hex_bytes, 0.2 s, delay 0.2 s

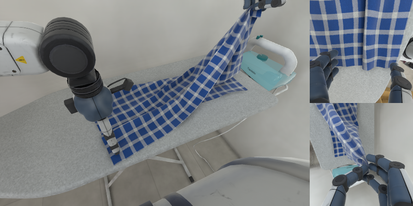R 281 117 452, -14 93 35, -36 -38 86, 0, tips 0 6 141, 23 19 145, 0 23 147, -23 0 143. L -135 344 218, -1 100 2, 48 2 -88, 118, tips 0 75 145, 23 -59 147, 0 -61 147, -23 -61 147. Camera 1263, 0 75 66, 100 0 0

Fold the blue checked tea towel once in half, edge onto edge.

800800800800800800FFF80080080080080080080080080080080080082D8387FF80A8027CD32F8008008008008608018008637FF800865800
